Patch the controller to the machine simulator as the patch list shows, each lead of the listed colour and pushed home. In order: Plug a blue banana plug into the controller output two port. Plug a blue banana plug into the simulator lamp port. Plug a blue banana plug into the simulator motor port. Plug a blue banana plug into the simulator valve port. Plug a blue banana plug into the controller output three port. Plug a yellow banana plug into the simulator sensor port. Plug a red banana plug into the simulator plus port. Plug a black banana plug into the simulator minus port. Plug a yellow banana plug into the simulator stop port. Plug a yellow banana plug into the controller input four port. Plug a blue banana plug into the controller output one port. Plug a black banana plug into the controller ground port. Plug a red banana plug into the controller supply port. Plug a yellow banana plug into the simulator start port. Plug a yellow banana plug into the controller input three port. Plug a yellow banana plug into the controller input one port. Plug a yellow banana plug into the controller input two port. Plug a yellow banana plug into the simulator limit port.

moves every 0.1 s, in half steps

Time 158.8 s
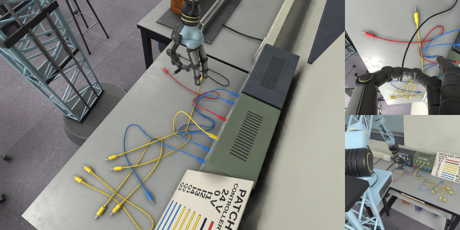C562 R516643376492596474584492446000t500489659i530594676m500507661r470595676e486473430

R502496442500444503500
R505498442500444503500
R507500441497444502500
R506502444497444502500
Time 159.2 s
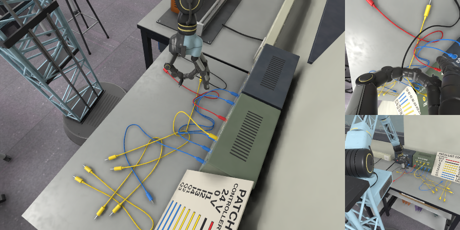C562 R518643363501596472599495486000t500489659i530594676m500507661r470595676e484471417

R508506445497444502500
R509510444496444501500
R511516443497444500500
R515520445497444500500
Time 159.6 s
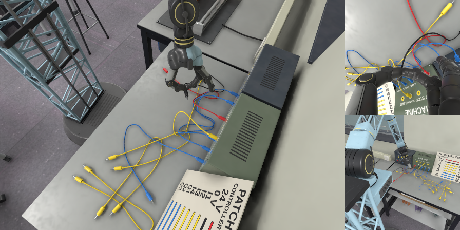C562 R520646351512595473595497530000t500489659i530594676m500507661r470595676e483473404

R519526444497444500500
R525532447497444500500
R530538448496444498500
R537540450496446498500
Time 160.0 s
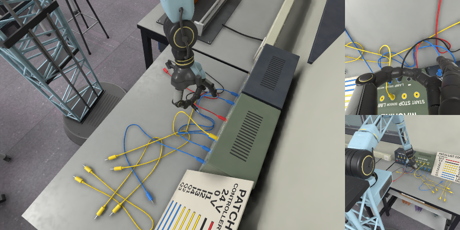C562 R526652339522595477574499567000t500489659i530594676m500507661r470595676e481479387

R542544456498448497500
R543540461498452497500
R536534469499462498500
R530528476499474498500
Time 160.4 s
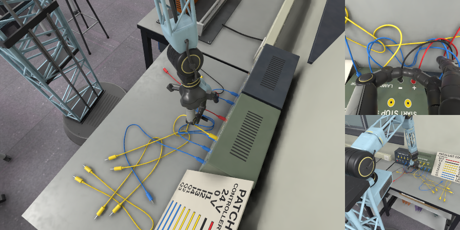C562 R535661331529594485546500589000t500489659i530594676m500507661r470595676e475490367

R522528485500488497500
R518528491
R515524493
R513518490
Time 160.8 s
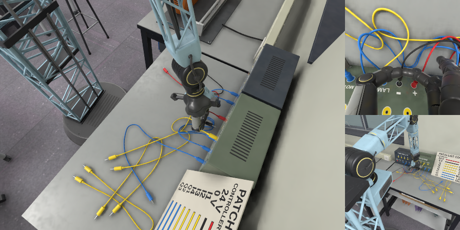C562 R539667328531594486541500591000t500489659i530594676m500507661r470595676e473497359

R511512494
R506506498
hold
hold
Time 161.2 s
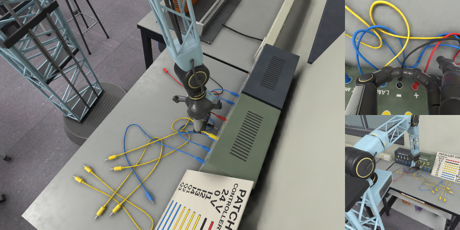C562 R541669328531594486541500591000t500489659i530594676m500507661r470595676e473499358

R499500498
hold
hold
hold
hold
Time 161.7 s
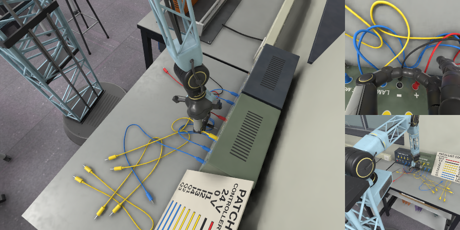C562 R541669327531594486541500591000t500489659i530594676m500507661r470595676e473499358

hold
R501498502
R504494502
R506490501
R508494497
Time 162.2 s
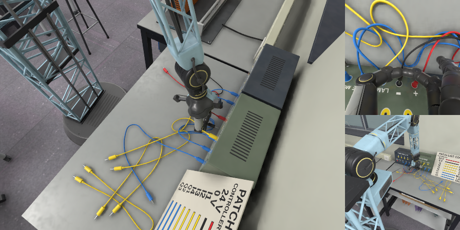C562 R542667328531594486541500591000t500489659i530594676m500507661r470595676e472499358

R509500495
R509504495
R509504495500498500500
R509500498
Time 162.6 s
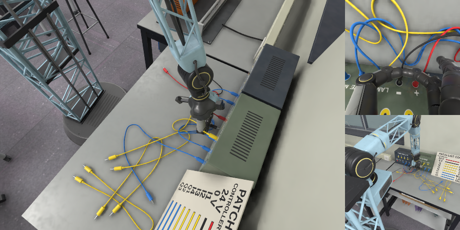C562 R543668327531594486541500591000t500489659i530594676m500507661r470595676e471501355

R507494499
R504490499
R505488496
R506490495
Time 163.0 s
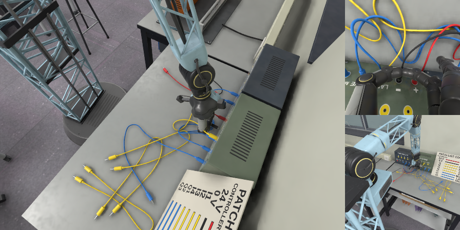C562 R544666326531594487540500591000t500489659i530594676m500507661r470595676e470500354

R511494494
R512498493
R512498493
R514498492
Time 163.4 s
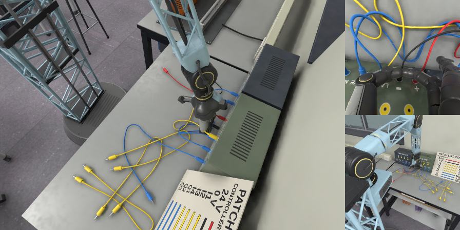C562 R546666326531594487541500591000t500489659i530594676m500507661r470595676e469501352

R517498492
R518498491
R518496491
hold
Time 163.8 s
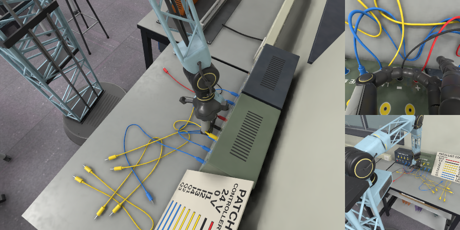C562 R547666325531594486541500591000t500489659i530594676m500507661r470595676e468502351

hold
hold
R508498497t500512491i500504498m500480486r500503498
R504498499t500501495i500514493m500495493r500515492
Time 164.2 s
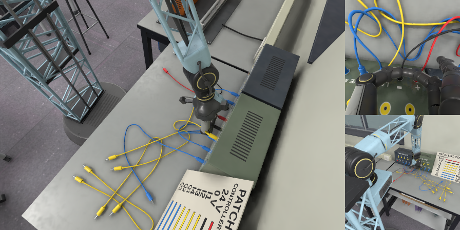C562 R547666325531594486541500591000t500489659i530596675m500507661r470596675e469502352

R504492499t500489500i500522487m500511498r500517490
R506482498t500486499i500521487m500516499r500522486
R503474498t500485501i500516489m500517501r500519486
R498470497t500487500i500511491m500510501
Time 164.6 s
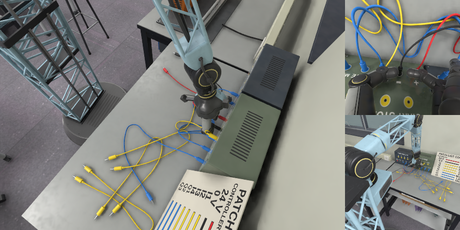C562 R548663325532594486540500591021t500477658i530621661m500521660r470621660e468499352

R487466503t500490500
R477454510500502500500t500492500r500502498
R467448513498512501500i500505496m500500501
R462448510500524503500i500505496m500499500
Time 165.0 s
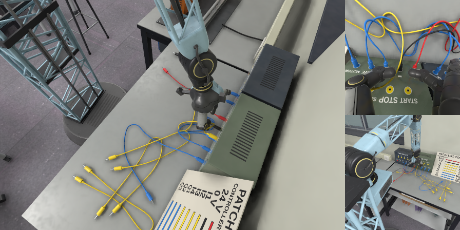C562 R543654327531594486545498589029t500471657i530621660m500523660r470624657e467490354

R455452508502534503500t500497501
R439456497504544505500t500501501
R426464487505552503500t500505500
R420474477505556503500
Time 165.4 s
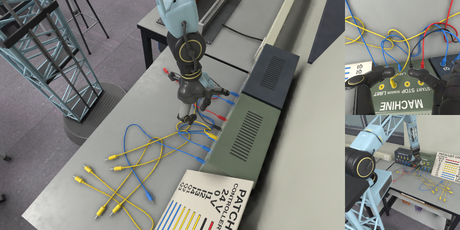C562 R528646326524595480573496568028t500472658i530625657m500523660r470624657e469477366

R420486467505558503500t500504500
R420492461504558502500
R422496460503556500500
R428496458504556499500t500501500
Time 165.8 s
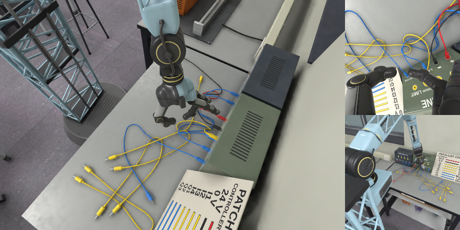C562 R511644317515596475595494530025t500474658i530625657m500523660r470624657e469472369

R430500454504556499500
R427504450504556499500
R429508452504556499500
R430510454503556500500
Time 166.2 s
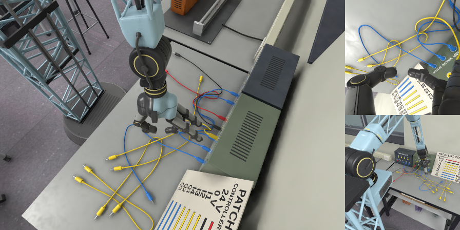C562 R495645307505596474599492487024t500475658i530625657m500523660r470624657e465472364

R433512454502556499500
R436516454502556496500
R438522454502556496500
R438526454503556498500
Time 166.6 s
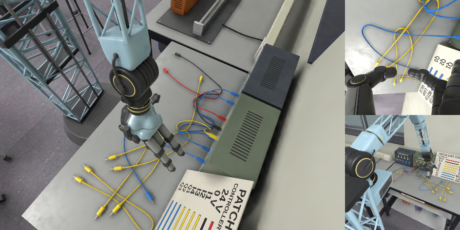C562 R481649297496597476584490446024t500475658i530625657m500523660r470624657e463476358

R444530458500556497500
R445534460500556497500
R449538461499554496500
R451544465499556496500
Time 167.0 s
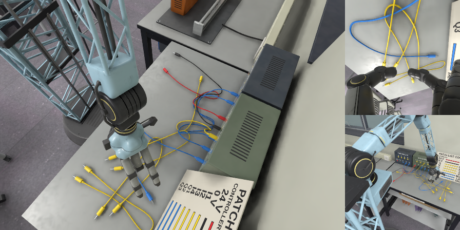C562 R469657288489597480553488416024t500475658i530625657m500523660r470624657e461484350

R461546470499556496500
R471546477499554496500
R480544485498550497500
R488540492499544498500
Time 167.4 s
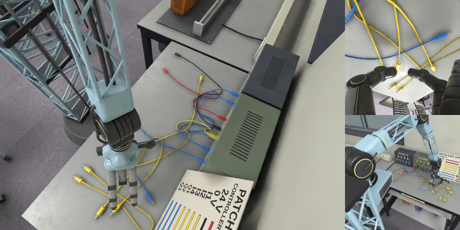C562 R463667283484598484515487402024t500475658i530625657m500523660r470624657e462495346

R495532497499534498500e506534495
R497524500499524498500e505526496
R499512498499512498500e503512500
Re500502500
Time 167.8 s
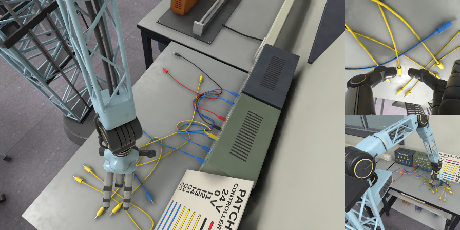C562 R462672283483598487499486401024t500475658i530625657m500523660r470624657e463502345

R500498500
R498498501500500500500
hold
hold
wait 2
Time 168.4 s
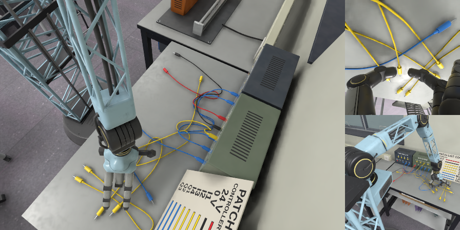C562 R462672283483598487499486401024t500475658i530625657m500523660r470624657e463501345

R500502500498498501500t500503500m500497500
R500506503498494501500t500501499m500498499
R501510504500492500500t500506497i500497502m500491496r500497503
R500510503500490500500t500502500i500499500m500498500r500501500
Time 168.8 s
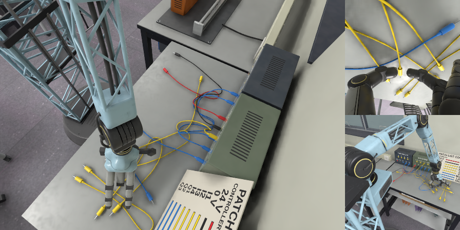C562 R462673284483597485504486401017t500478657i530623658m500518658r470624658e463502345

R498512504500490500500t500501500m500498500r500500501
R499512506500490500500t500498501i500502498m500502502r500501499
R500510503t500499501m500501501
R498510501t500504498i500499501m500493497r500498501
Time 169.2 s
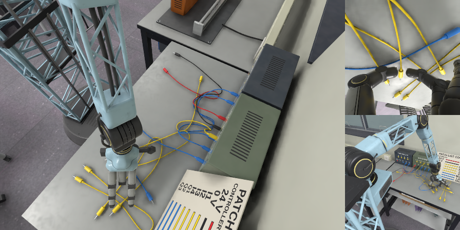C562 R462676284484597484509486401017t500477658i530624657m500518659r470621660e463504345

R498512501t500501500i500501500m500500501r500503497
R500512500t500501500m500502501
R502510499t500500501m500504502r500505496
R500510500r500505496
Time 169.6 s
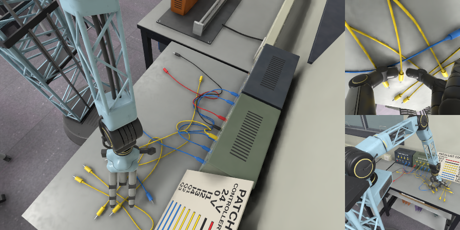C562 R462678284484597484509486401016t500479658i530625656m500518660r470622660e463506344

R500510500r500505496
R500510500r500502498
R500500500
hold
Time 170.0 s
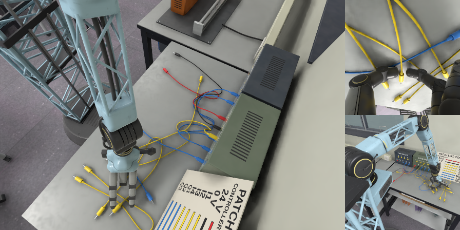C562 R462679284484598485509486401016t500479657i530625657m500518660r470624657e463507344

hold
hold
hold
hold
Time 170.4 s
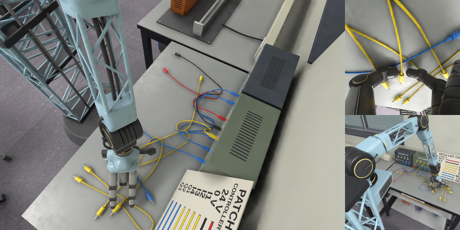C562 R462679284484598485509486401016t500479658i530625657m500518660r470625657e463507344

Rt500501501
hold
Rt500503500m500497500
Rt500505500m500495500
hold
